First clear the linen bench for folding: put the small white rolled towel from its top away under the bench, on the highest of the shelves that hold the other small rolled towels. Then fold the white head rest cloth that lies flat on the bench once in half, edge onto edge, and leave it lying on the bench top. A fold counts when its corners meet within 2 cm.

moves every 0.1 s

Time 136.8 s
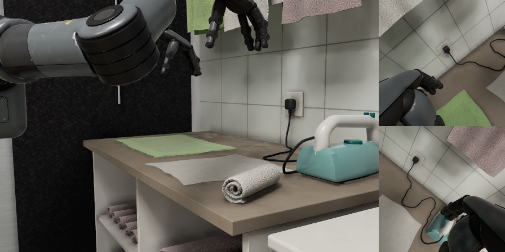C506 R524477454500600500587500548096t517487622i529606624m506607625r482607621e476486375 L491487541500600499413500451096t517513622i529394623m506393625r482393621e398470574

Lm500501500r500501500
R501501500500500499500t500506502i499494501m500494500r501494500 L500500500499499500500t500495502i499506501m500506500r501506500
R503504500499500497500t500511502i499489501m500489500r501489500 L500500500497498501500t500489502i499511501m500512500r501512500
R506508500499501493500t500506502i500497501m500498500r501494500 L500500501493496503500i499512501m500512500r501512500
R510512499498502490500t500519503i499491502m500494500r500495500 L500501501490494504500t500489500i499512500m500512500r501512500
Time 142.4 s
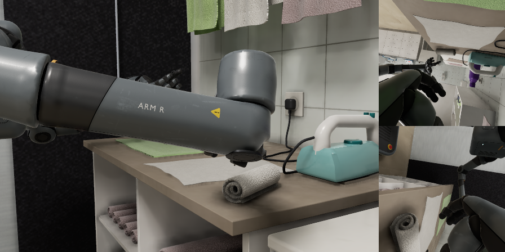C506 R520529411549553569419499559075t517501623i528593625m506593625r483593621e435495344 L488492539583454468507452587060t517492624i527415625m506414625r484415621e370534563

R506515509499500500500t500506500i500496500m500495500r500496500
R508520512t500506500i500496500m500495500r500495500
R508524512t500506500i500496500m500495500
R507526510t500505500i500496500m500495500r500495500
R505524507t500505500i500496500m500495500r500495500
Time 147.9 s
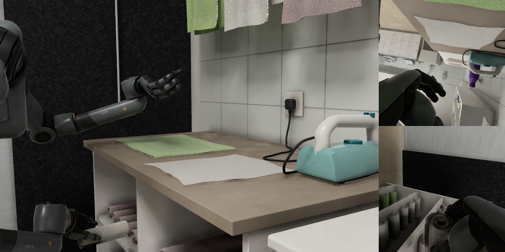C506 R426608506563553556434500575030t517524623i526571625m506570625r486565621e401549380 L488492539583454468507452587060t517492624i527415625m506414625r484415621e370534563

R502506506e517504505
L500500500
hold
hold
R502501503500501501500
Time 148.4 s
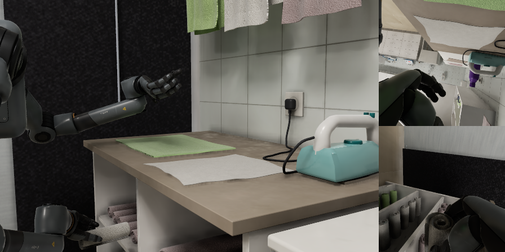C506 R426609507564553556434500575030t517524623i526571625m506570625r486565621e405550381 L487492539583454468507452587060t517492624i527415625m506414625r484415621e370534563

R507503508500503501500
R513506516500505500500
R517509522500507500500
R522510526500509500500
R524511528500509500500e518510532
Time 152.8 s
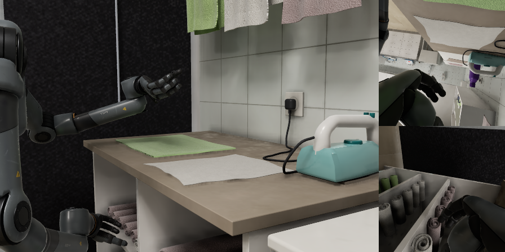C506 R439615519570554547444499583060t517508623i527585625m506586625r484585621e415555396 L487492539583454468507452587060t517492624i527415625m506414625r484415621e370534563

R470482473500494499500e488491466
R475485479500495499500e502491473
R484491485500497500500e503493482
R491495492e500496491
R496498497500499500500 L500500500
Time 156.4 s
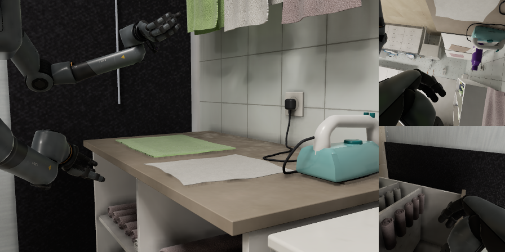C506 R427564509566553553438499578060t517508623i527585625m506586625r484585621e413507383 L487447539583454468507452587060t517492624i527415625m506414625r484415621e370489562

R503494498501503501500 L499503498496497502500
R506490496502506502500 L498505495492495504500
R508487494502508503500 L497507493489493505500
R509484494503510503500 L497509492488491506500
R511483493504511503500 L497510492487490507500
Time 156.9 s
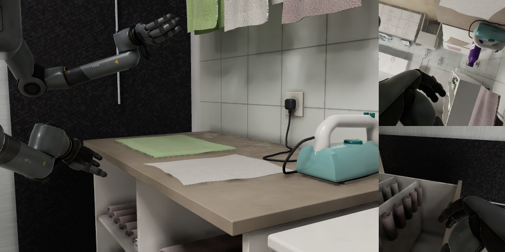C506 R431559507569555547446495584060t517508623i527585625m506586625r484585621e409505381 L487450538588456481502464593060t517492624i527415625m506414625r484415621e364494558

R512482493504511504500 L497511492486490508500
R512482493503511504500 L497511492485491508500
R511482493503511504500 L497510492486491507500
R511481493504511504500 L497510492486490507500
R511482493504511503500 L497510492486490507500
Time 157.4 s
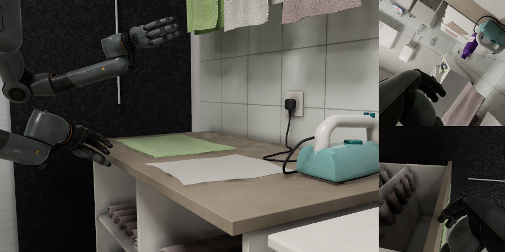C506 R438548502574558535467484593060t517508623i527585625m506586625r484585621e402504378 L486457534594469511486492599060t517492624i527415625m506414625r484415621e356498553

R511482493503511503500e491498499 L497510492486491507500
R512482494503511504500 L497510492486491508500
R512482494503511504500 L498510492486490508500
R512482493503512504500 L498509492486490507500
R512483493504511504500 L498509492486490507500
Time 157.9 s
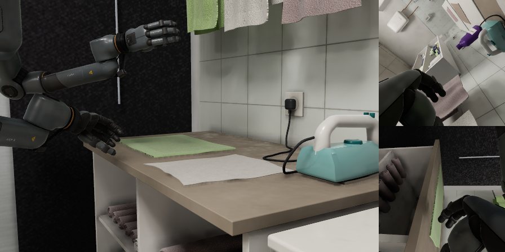C506 R444539498575562523489477597060t517508623i527585625m506586625r484585621e396503378 L485463530593489534467515593060t517492624i527415625m506414625r484415621e351494558

R512486491503510504500 L498508493486490507500
R514489489502510505500 L499509495487490508500
R516493487502510507500 L499510494487490508500
R517497485501509508500 L499510493487489508500
R517499483501509508500 L499509493486489508500e516502499
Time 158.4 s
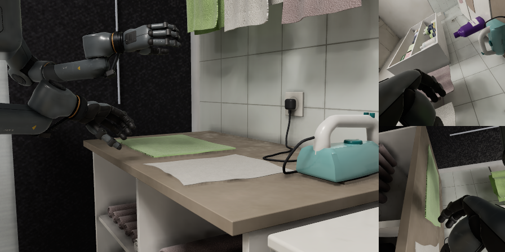C506 R451534493571569513508473596060t517508623i527585625m506586625r484585621e392502378 L484468527586510550450531581060t517492624i527415625m506414625r484415621e357484568

R518499483501509508500 L499509493486490508500
R518499483501509508500 L499509493487490508500
R518499483500509508500 L499508493487490508500
R518499483500509508500 L499508493487489508500
R518499483501509508500 L499509493487489508500
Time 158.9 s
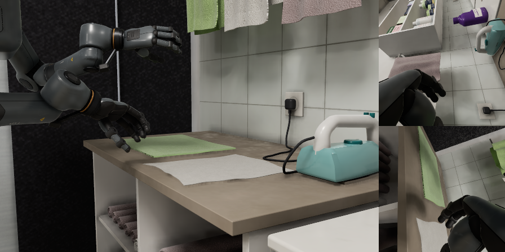C506 R461534483561579503528475593060t517508623i527585625m506586625r484585621e392501378 L483474524572537559431540560060t517492624i527415625m506414625r484415621e366489563

R519499483501509509500 L499508493486490507500
R518499483501509509500 L499508494486490507500
R518499483501509508500 L499510494487489508500
R518499483500508508500 L499512492487489508500e517511481
R518500483500508508500 L499517490487490507500
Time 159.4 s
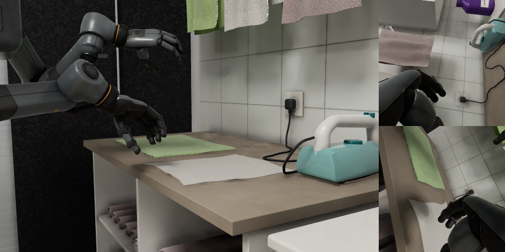C506 R471534474547588495546480586060t517508623i527585625m506586625r484585621e395502378 L482481521553561559415541533060t517492624i527415625m506414625r484415621e375497552

R519500483501509508500 L498521488487490507500
R518499483501509509500 L496525486486489508500
R518499483501509509500 L496527484486489508500
R518499483501509508500 L496528484487489508500
R518499483501509508500 L496528484487490508500
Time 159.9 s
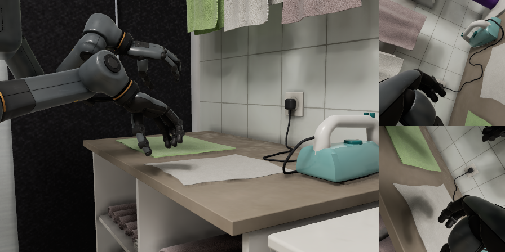C506 R481535464529595490564488576060t517508623i527585625m506586625r484585621e400504379 L480496512530583547405532502060t517492624i527415625m506414625r484415621e379504538

R518500482500509508500 L496529485487490507500
R518500483500509508500e515503502 L496529485487490507500e501506481
R518500483501508509500e515503502 L496529485487489508500e505502491
R519499483501508509500 L496529486487489508500e508498499
R517500484501509508500 L497529486487490508500e508496503
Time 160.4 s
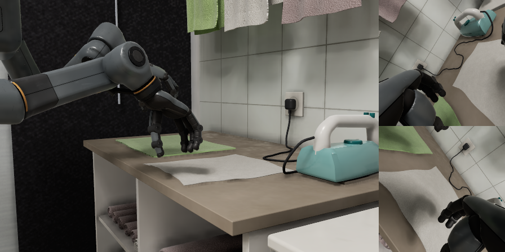C506 R491535454511599488576499565060t517508623i527585625m506586625r484585621e407506381 L477513503509596528404516477060t517492624i527415625m506414625r484415621e381506531

R514500486501509508500 L496529487486490508500e506497503
R511500490502508508500 L495529486486489507500e504500499
R508500493502508508500 L495529487487489507500e503499499
R505500495502508508500 L496528487488491507500e505497503
R503500497502507507500 L497525489489492506500e503498502
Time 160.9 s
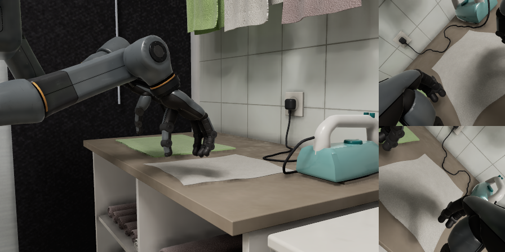C506 R496535449494599491585510552060t517508623i527585625m506586625r484585621e412507386 L475529495493600503410495458060t517492624i527415625m506414625r484415621e384505531

R502500498502505505500 L497518492492494505500e501500500
R501500499501503503500 L498511495495496503500e501499500
L499505497497498501500e501499501
R500499499500500501500
hold
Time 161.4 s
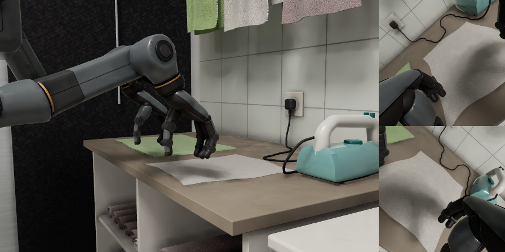C506 R496535448488599493586514548060t517508623i527585625m506586625r484585621e413508388 L474535492488599493413486452060t517492624i527415625m506414625r484415621e384504532

hold
R500502501 L500501501
R500510501500500499500 L500509501
R500519501 L501518501
R500524501 L501523501500500499500
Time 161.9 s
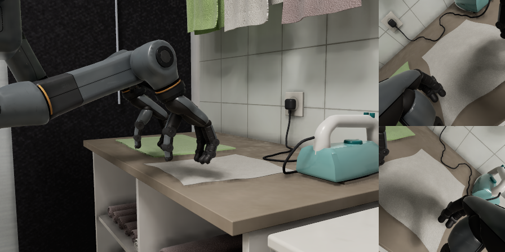C506 R496539449488599493586514548060t517508623i527585625m506586625r484585621e412508387 L474539492488599493413486452060t517492624i527415625m506414625r484415621e383505532

R500524500 L501522500
R500520500 L501518500
R500514500 L501513500
R500507500 L500507500
R500503500 L500503500
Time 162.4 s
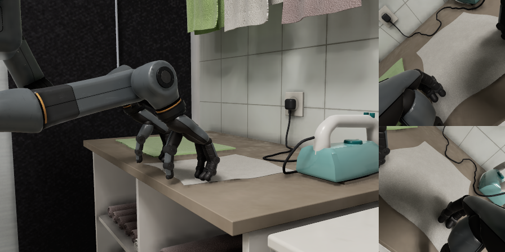C506 R497548449488599493586513548060t517508623i527584625m506585624r484585621e410508388 L475547492489599493413487452060t517492624i527415625m506414625r484415621e382505531

L500502500
L500502500
R500502500i500501500 Lm500501500
L500502500
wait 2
R499502500 L499502500
R497502499 L497502499
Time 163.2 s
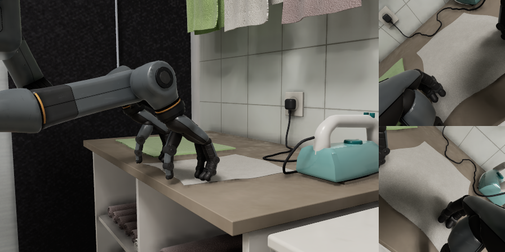C506 R496548449489599494587513548060t517508623i527585624m506585624r484585621e410508387 L475548492490599493413488452060t517492624i527415625m506415625r484415621e381505531

R493502497 L493502496
R489502495 L489502494
R486502493 L486502493
R485502492i500500501 L484502492i500501500
R485502492m500499501 L484502492i500502500
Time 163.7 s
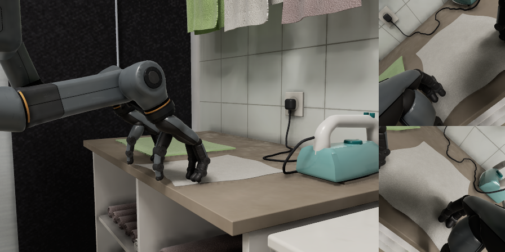C506 R491548446489599494587512548061t517508623i527587625m506586625r484585621e404507385 L468548489490599493413488452061t517492624i527414625m506415625r484415621e377507530

R486502492 L484502493
R485502492i500498500 L484502493499500502500
R485502492i500498500m500498500 L485502493
R485502492 L485502492
R486502493 L485502492
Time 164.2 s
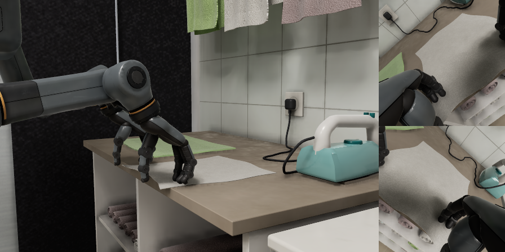C506 R483548442489599494587513548060t517508623i527585625m506585625r484585621e396504381 L461548485489599492413487452060t517492624i527415625m506415624r484415621e372508530

R488502494 L487502493
R492502495i500498499 L491502496
R495502497m500499499 L494502498
L497502499
hold
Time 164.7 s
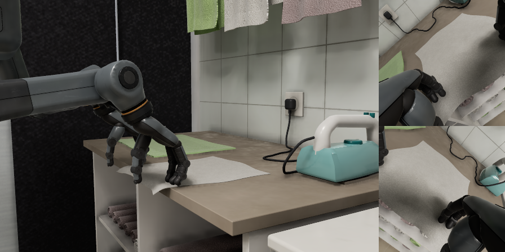C506 R480548441489599494587513548059t517508623i527584624m506584624r484585621e393502380 L457548483489599492413487452060t517492624i527415625m506415624r484415621e370509529

Ri500501500m500501500 Lm500500501
hold
Ri500501501
Rm500501501 Li500501500
hold
Ri500501500 Lm500499500
hold
Ri500502500
hold
R499502500500500500500 L499502500501500500500
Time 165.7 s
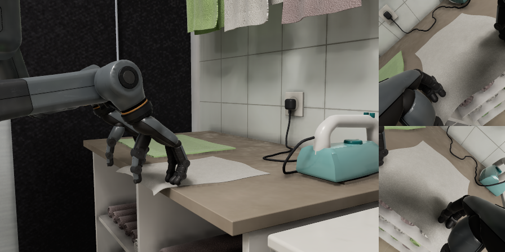C506 R480548440489599494587513548059t517508623i527584625m506585625r484585621e393502380 L457548483489599493413487452060t517492624i527416625m506415625r484415621e370509529

R499501499501500498500 L499502500502500498500
R499501499504500495500i500502500 L498502499503500494500m500500499
R498501499506501490500 L497501499505500490500m500500499
R497501498507501487500 L497501499507500486500i500499500
R496502498508500485500i500499500 L497501498508500484500m500500501
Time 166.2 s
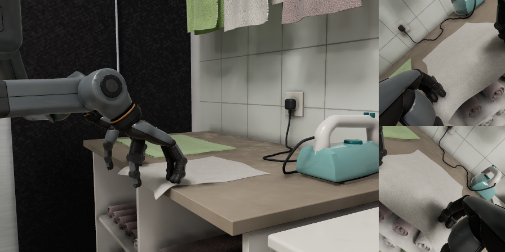C506 R480548440505600504588494548061t517508623i527586625m506585625r484585621e384499379 L457548483506600503413507452060t517492624i527416625m506415624r484415621e367509531

R496504498509500484500 L496504498509500483500m500500501
R496506498509500483500 L497506498509500483500e496499506
R498507498509500483500 L497507499508500484500
R498508499509500483500 L497508499508500484500
R498508499509500483500 L498508499509500483500
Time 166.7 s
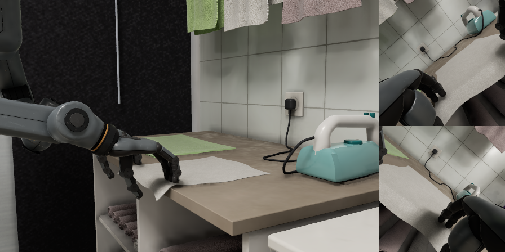C506 R480551440532593519582463544060t517508623i527585625m506585625r484585621e368492383 L456551483533593518419537455060t517492624i527415625m506415625r484415621e364509533

R498508499509500483500 L499508499509500483500
R500508500509499483500 L500508500508500483500
R502508500509500484500 L501508502508500484500
R504508501509500484500 L502508504508500484500
R506508503508500484500 L504508504508500484500e513500494
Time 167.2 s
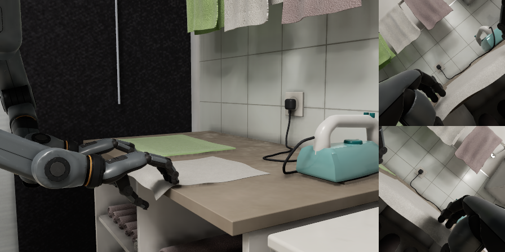C506 R481555440561572534563430534060t517508623i527585625m506585625r484585621e365493391 L457555484561572534438570464060t517492624i527415625m506415625r484415621e366509530

R508506503507500486500 L506506505507500486500
R510503505506500489500 L510504506506500489500
R510501505504500492500 L510502506504500493500
R509500504503500496500 L508500505502500496500
R506500503501500498500 L505500503501500498500
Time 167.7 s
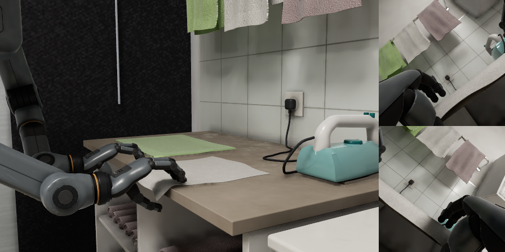C506 R486556443571558540551419527060t517508623i527585625m506585625r484585621e371499395 L462556487571558539450581471060t517492624i527415625m506415625r484415621e372509528

L502500501
hold
hold
R499499500t500504501i500497500m500496500r500497500 L499499500t500498500i500503500m500503500r500503500
R499497500t500506501i500496500m500495500r500495500 L499498500t500496500i500505500m500505500r500505500
R499495500t500505500i500496500m500495500 L499495500m500505500
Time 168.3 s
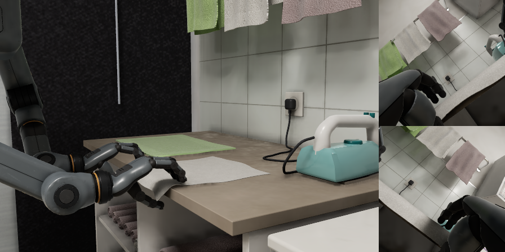C506 R486555443571558540551419528054t517511624i527583625m506582625r484582621e372499395 L462556487571558539450581471056t517490624i527418625m506417625r484418621e372509528

R498494500i500496500m500495500r500495500 L498493500501501500500t500497500i500505500m500505500r500505500
R498493499501500499500t500503500i500495500m500494500r500495500 L498492499t500497500i500505500m500505500r500505500
R498491499t499504500i500495500m500494500r500495500 L498492499t500497500i500505500m500505500r500505500
R498491499i499495500m500494500r500495500 L498491499t500496500i500505500m500505500r500505500
R497492499t500504500i499494500m500494500r500495500 L498491499t500496500i500505500m500505500r500505500
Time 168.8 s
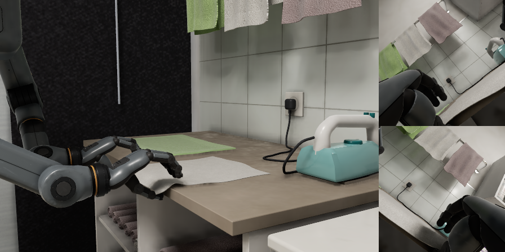C506 R485551443572557540550418527040t517517624i526575625m506573625r485574621e369497394 L461551487572558539449582472042t517485624i526426625m506426625r485426621e371508530

R498491499t500504500i499494500m500494500r500495500 L498492499t500496500i500505500m500505500r500505500
R498492499t500505500i499494500m500494500r500494500 L498492499t500495500i500505500m500505500r500505500
R498493499t500505500i499494500m500494500r500494500 L497493499t500495500i500505500m500505500r500505500
R497496499t500505500i499494500m500494500r500494500 L497495498t500494500i500505500m500505500r500505500
R496498499t500505500i499494500m500494500r501494500 L497499498t500494500i500505500m500505500r500505500
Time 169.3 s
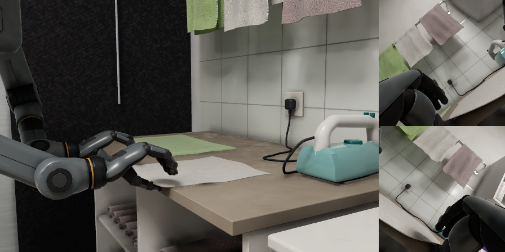C506 R484547442572557540550418527023t517524624i525565625m506563625r486565621e367495394 L460547486572558539449582472027t517478624i525434625m506434625r486434621e370508532

R496501498t500506500i499494500m500494500r501494500 L497501497t500494500i500505500m500505500r500505500
R496503498t500506500i499493500m500494500r501494500 L497503497t500494500i500505500m500505500r500505500
R496503499t500506500i499493500m500494500r501494500 L497503497t500494500i499505500m500505500r500505500
R497502500t500506499i499493499m500494499r501494500 L498502498t500494500i499505500m500506500r500505500
R498501500t500506499i499493499m500494499r501494500e501499495 L499501499t500494500i499506500m500506500r500505500
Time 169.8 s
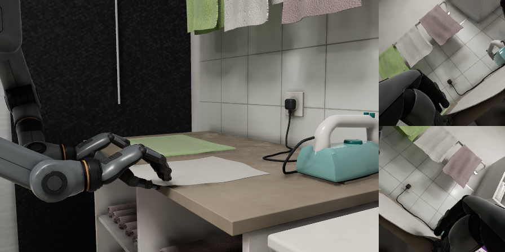C506 R482549441572557540550418527005t517533624i524555625m506554625r487556621e366495393 L459549485572558539450582472011t517469624i525441625m506442625r486441621e370509530

Rt500505500i499494500m500494500r501494499 Lt500494500i499506500m500506500r500506500
Rt500504500i500495500m500495500r501494499 Lt500494500i499506500m500506500r501506500
Rt500504500i500495499m500496500r500495500 Lt500493499i499506499m500506499r501506500
Rt500507500 Lt500493500i499506499m500506500r501506500
R500500500t500503499i500498499m500498499r500498500 Lt500493500
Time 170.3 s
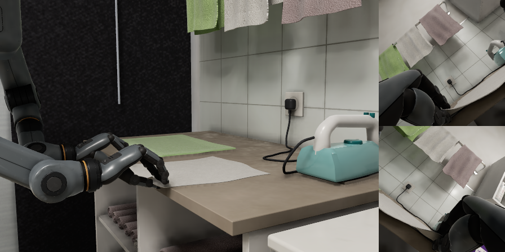C506 R482549441572557540550418527000t517535625i524550625m506550626r487549621e366494392 L458549485572558539450582472000t517463625i524447625m506449625r487449621e370509530

Rt501510497i500494498m500495498 Lt500494498m500502499
Rt502516494i499490496m500493496 Lt501485495i499510496m500506497
Rt502520493i499488495m500493496 Lt502479492i499514495m500508496
Lt502478492
hold
Li499513495
hold
R501499500 L500499500
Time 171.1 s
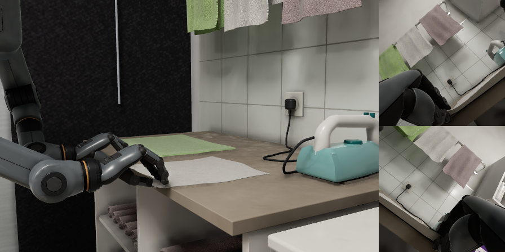C506 R482549441572557540550418527000t517536624i524549624m506550625r487548621e366494392 L459549485572558539450582472000t517463625i524450625m506450626r487452621e370509530

R504496502499500502500 L503496501499500502500
R508492504497500505500 L507491504498500504500
R512486506495500508500 L513486507496500508500
R517481509494500510500 L517482510494500511500
R520479510493500513500 L520480511493500513500e504495513
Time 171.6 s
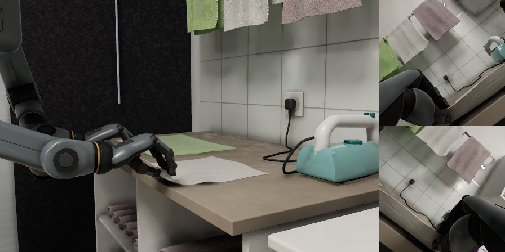C506 R486544443566565537557424531000t517536624i524549624m506549625r487548621e367495392 L462544487567565536443576469000t517462625i524450625m506450626r487452621e370507535

R522481511493500514500 L521481511493499514500e506495510
R522485510492500515500 L522484510492499515500e507496506
R522488510492500516500 L522488511492500516500
R522490511492500516500e540516486 L522491511492500516500
R523491512491500516500e550516484 L523491511492500516500
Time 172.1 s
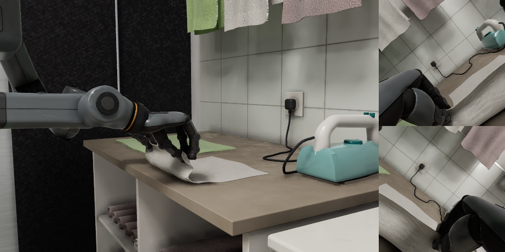C506 R498536450543587525576451542000t517536624i524549624m506549625r487548621e381501387 L474536493543587523423549458000t517462625i524449625m506450626r487452621e374505538

R526492512491501516500e557516490 L525492512492500515500
R528494513491501515500 L528494513492500515500
R531497515492500515500 L531497516492500515500
R533498516493500514500 L532499517493500514500
R533500516494500510500 L533500516495500510500e528489498
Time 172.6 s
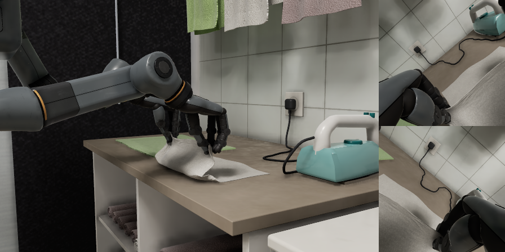C506 R513534457517598510586481547000t517536624i524549624m506549625r487548621e413508388 L489533500517598509414519453000t517462625i524449625m506450626r487452621e385502536

R533502516496500506500 L533503516497500506500e526488500
R532506516498500503500 L531506516498500503500e522490499
R529510515 L528510515e518491497
R525514513 L525513513e515492496
R521516510 L521516511e513494496
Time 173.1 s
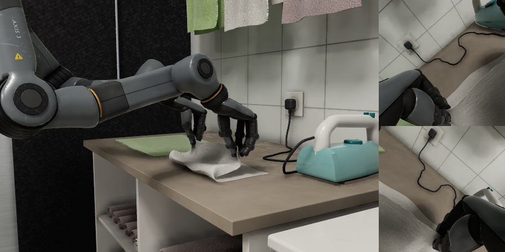C506 R528538465510599506587488548000t517536624i524549624m506549625r487548621e432508398 L504537507511599505413512453000t517462625i524449625m506450626r487452621e397497535

R516517508 L516517508
R511516506 L511516506
R507511503 L507512504
R503507501 L503507502
R501503501 L501503500
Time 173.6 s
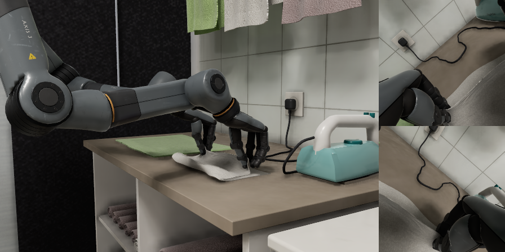C506 R535546468511599506587488548000t517536624i524549624m506549625r487548621e436508402 L511545511511599505413512453000t517462625i524449625m506450626r487452621e400496533

hold
hold
R501499501i499490496 L501499501
R503498501t501513496i500496499m500499499r500505501 L502498502t502485495i499506498m500502498r500496501
R504497502t500496499i501515502m500512500r498518502 L504497502t500504499i501487502m500488500r498482502
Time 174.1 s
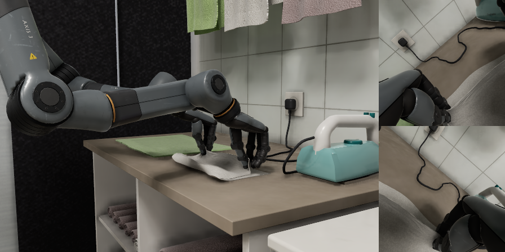C506 R535546469511599506587487548000t517536624i524549624m506549625r487549621e437507403 L511545511511599505413512453000t517462625i524449625m506450626r487451622e401495532

R504496502t500480500i503528501m500531502r498527501 L505496502t500522499i502477501m500470501r498473500
R504496502t500475500i503529500m500525500r497528500 L505496503t500526499i502474500m500476499r498474499
R504495502i502516499m500514499r498516498 L503495502i502480498m500487498
R503494501i501509499m500508498r499508498 L502494501i501488498m500493498r499492499
R501494500r500502499 L501494501
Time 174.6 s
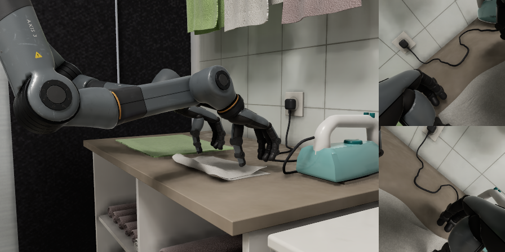C506 R538543470511599506587487548048t517513624i526578625m506577625r484580621e439507404 L514543512511599505413512453048t516487623i526421625m506423624r484420621e402494532

R500494500t500499500m500504500 L500494500
R500493501 L500493500m500498500
R501489501 L501490501
R501486501 L501486501
R499482499 L499481499e502496506
